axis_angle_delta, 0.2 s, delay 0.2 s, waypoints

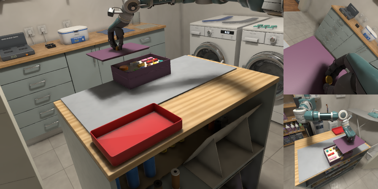R 596 -530 199, 0 -1 -100, 73 -69 1, 14, tips 15 33 124, 24 63 125, 6 60 125, -10 43 56, -22 42 50. Base. Camera 514 498 449, 0 -89 -45, -99 6 -10

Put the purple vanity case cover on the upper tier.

position: -3.6 -2.7 -2.0; rotation: -0.15 0.39 -0.91 0.9; gripper: 0.1; thumb: 0.1 1.6 -0.5; index: -0.2 -0.7 -0.3; middle: 0.0 -0.9 -0.3; ring: 0.0 0.1 0.0; little: 0.1 -0.1 0.1
base: 0.0 0.0 0.0
